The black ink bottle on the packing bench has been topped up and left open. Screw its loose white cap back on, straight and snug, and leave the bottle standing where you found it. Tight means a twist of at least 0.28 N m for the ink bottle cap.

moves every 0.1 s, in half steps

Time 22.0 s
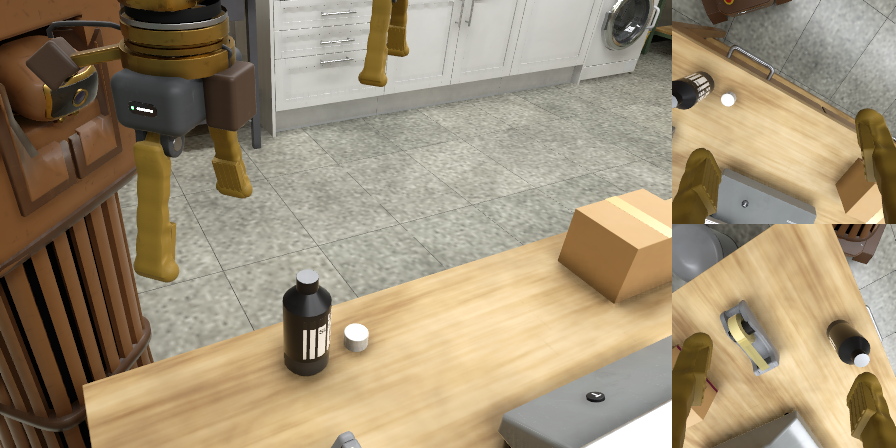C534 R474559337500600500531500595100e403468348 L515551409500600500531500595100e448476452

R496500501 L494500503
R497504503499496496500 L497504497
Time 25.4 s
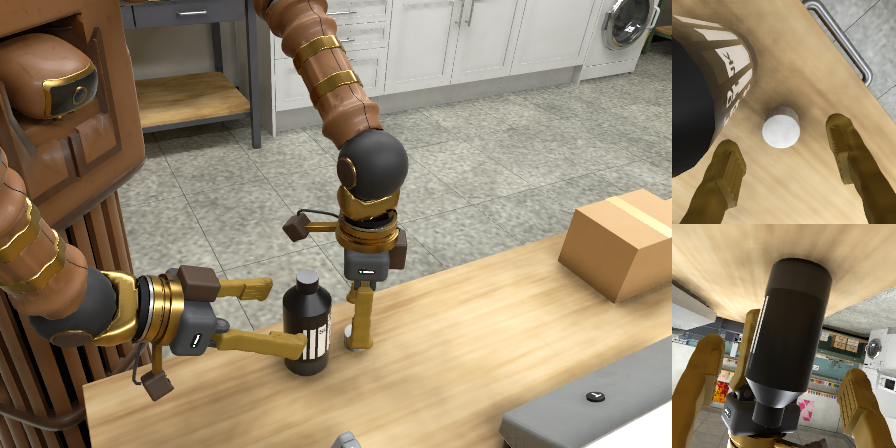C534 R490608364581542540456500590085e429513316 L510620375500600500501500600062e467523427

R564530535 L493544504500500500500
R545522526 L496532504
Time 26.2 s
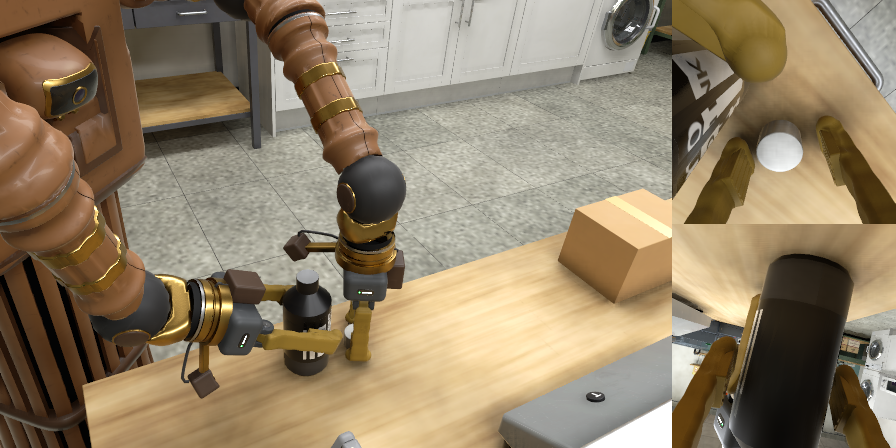C534 R498612368581543540456500590059e435518322 L510626375500600500501500600039e468529426

L493496504500500500460
L493496504499500499470
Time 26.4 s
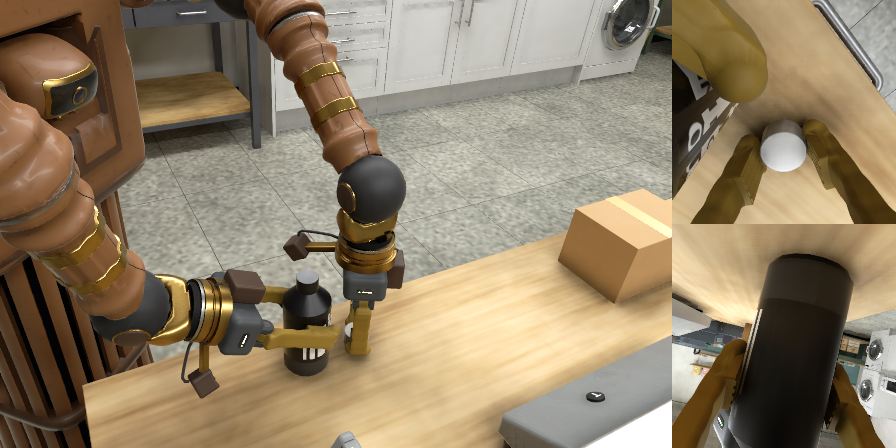C534 R498612368581543540456500590053e435518322 L510626375500600500501500600029e468528426

hold
hold
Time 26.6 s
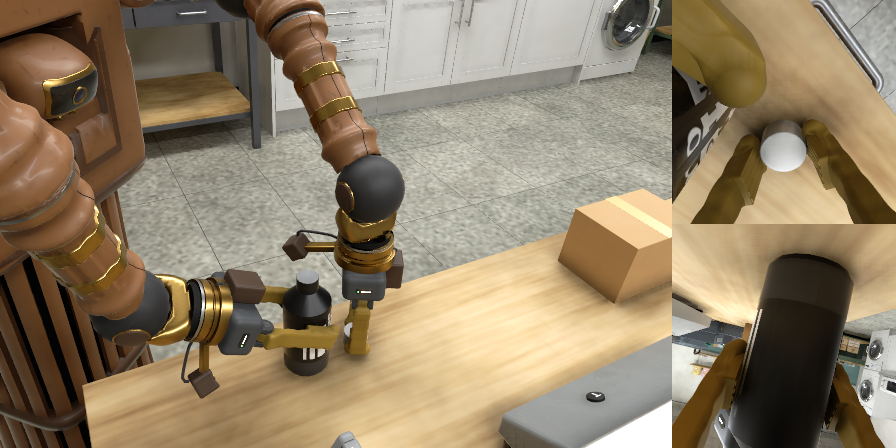C534 R498612368581543540456500590053e435518322 L510626375500600500501500600029e468528426

R496498501501500499490
hold
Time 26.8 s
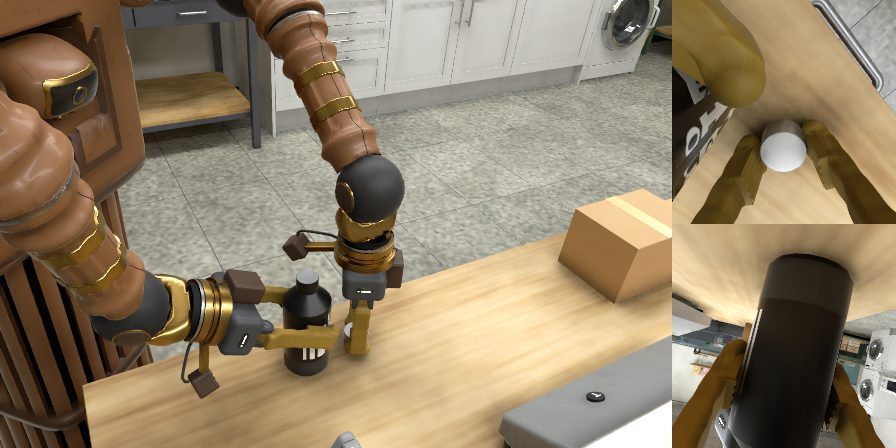C534 R498612368581542540456500590053e435518322 L510626375500600500501500600029e468528426

hold
R497498503
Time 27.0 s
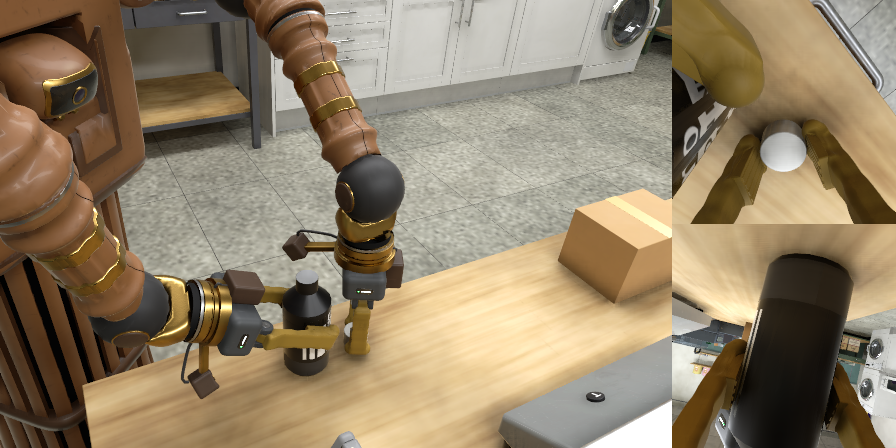C534 R498612368581542540456500590053e435518322 L510626375500600500501500600029e468528426

hold
hold
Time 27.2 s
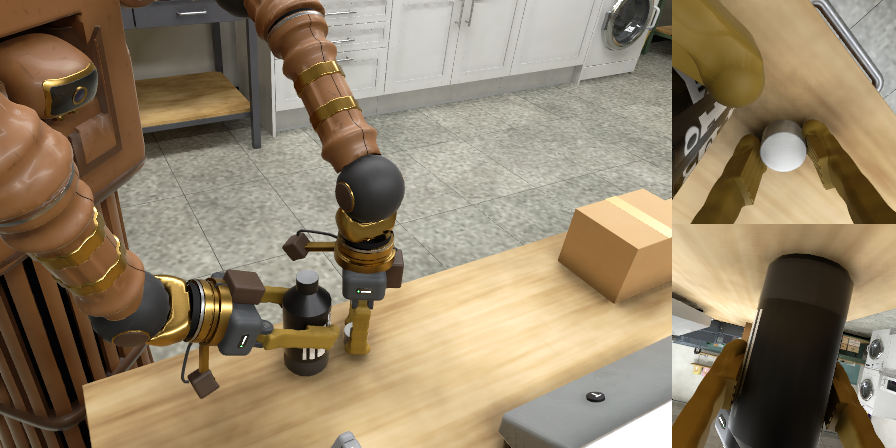C534 R498612368581542540456500590053e435518322 L510626375500600500501500600029e468528426

hold
hold
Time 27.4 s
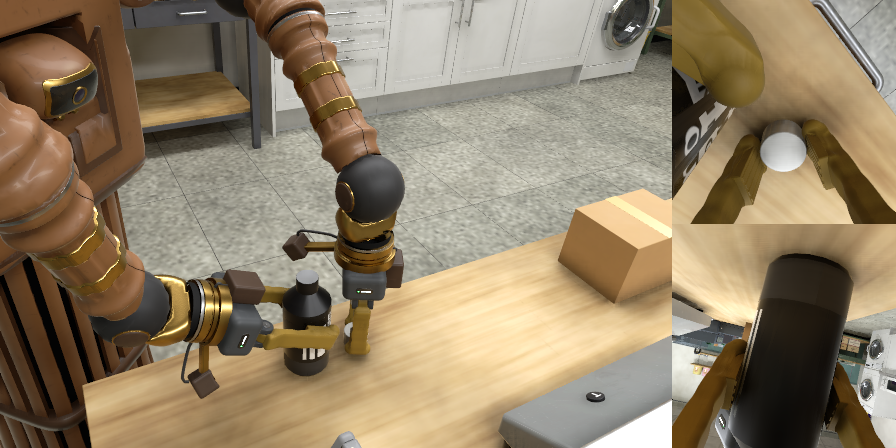C534 R498612368581542540456500590053e435518322 L510626375500600500501500600029e468528426

hold
L493496504
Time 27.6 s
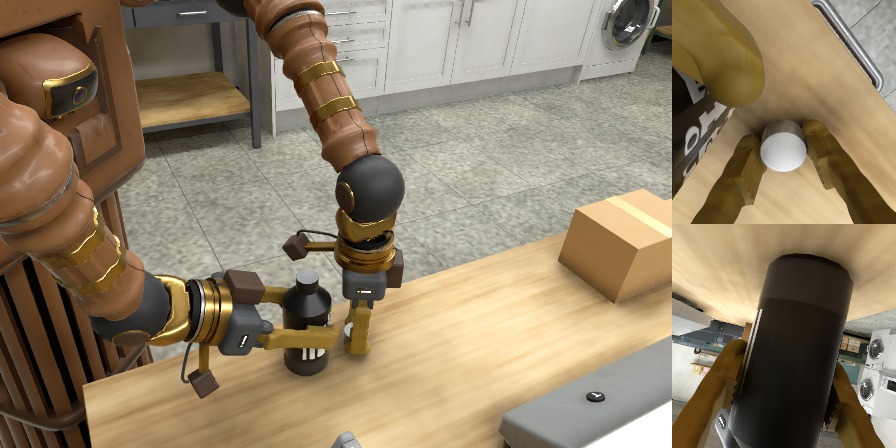C534 R498612368581542540456500590053e435518322 L510626375500600500501500600029e468528426

hold
hold
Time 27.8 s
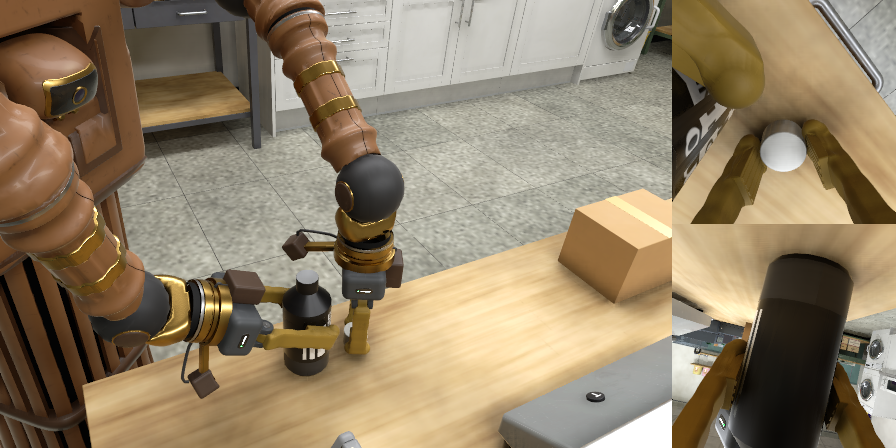C534 R498612368581542540456500590053e435518322 L510626375500600500501500600029e468528426

hold
Le514552509
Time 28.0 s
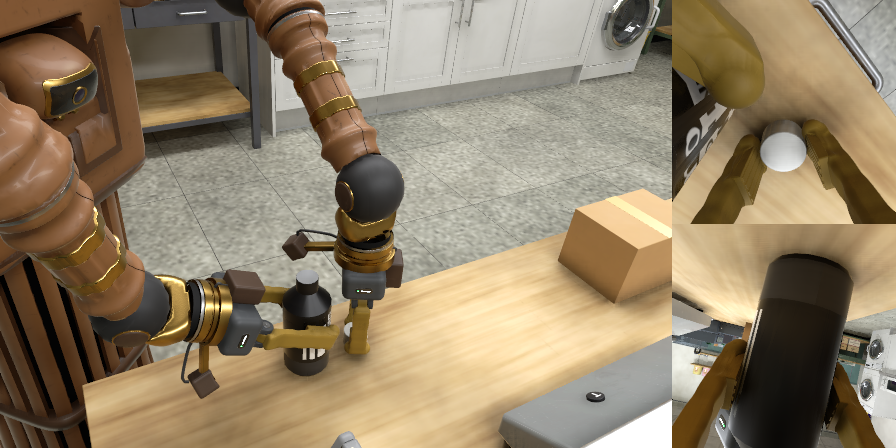C534 R498612368581542540456500590053e435518322 L510626375500600500501500600029e468528426

Le522560517
Le526564524
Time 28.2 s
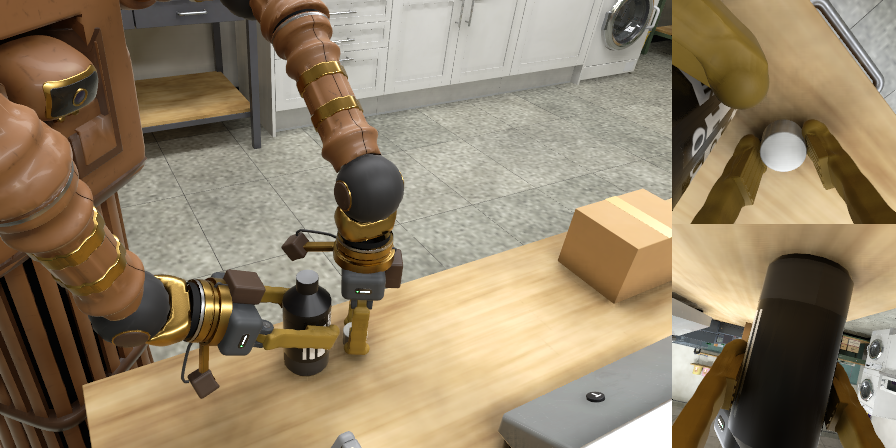C534 R498612368581542540456500590053e435518322 L510626374500600500501500600029e469529428

Le524566522
Le520566517
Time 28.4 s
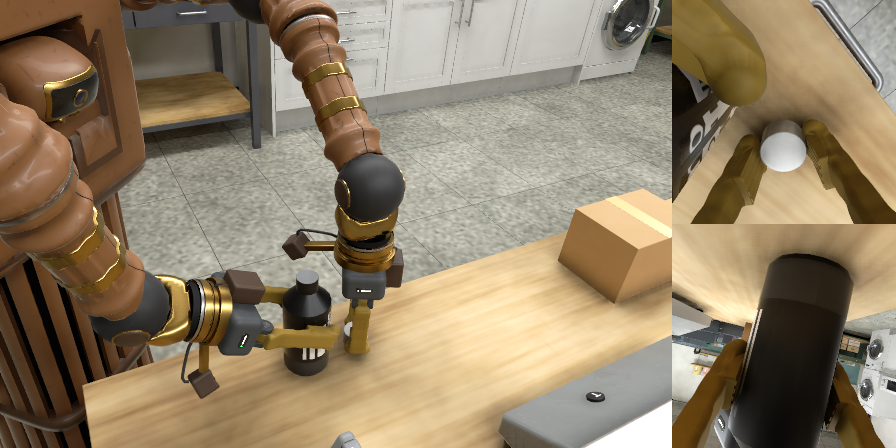C534 R498612368581542540456500590053e434518322 L510626375500600500501500600029e472531431

Le515572516
L493488504e513558510
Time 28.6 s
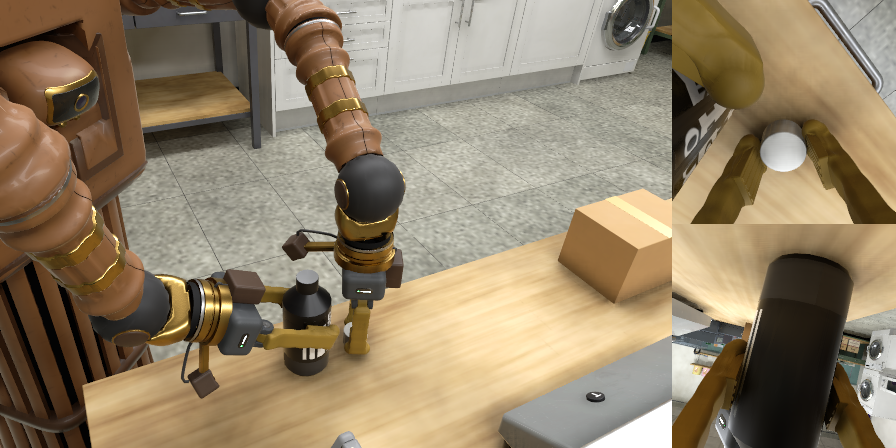C534 R498612368581542540456500590053e434518322 L510626375500600500501500600029e473533433

Re508512500 L493476504
L493456504500498500500e508524509
